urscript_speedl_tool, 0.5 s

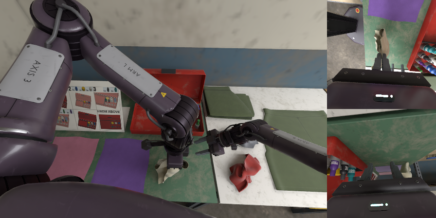R 170 686 291, -71 71 2, -3 0 -100, 50. L 34 543 183, 0 100 -1, 3 1 100, 3. Base. Head 17 52. Camera 758, 0 79 62, 100 0 0

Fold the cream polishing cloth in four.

speedl(in_tool([0.000, 0.000, 0.000, 0.00, 0.00, 0.00]), a=5) # right
rq_move(117) # right
speedl(in_tool([0.000, 0.088, 0.090, 0.00, 0.00, 0.00]), a=5) # left
rq_move(255) # left
set_base([0.000, 0.000, 0.000])
set_head([0.00, 0.00])
